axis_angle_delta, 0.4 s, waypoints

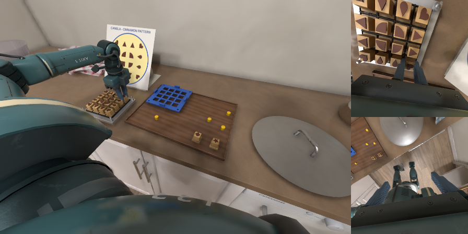R 323 -140 1361, 0 0 -100, 0 -100 0, 110. L 376 563 958, 0 0 -100, 96 27 0, 22. Base. Head 37 44. Camera 95 49 1346, 57 43 -70, 60 -80 0

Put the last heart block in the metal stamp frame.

right position: 0.0 0.0 0.0
left position: 0.0 0.0 -0.2; gripper: 3.2
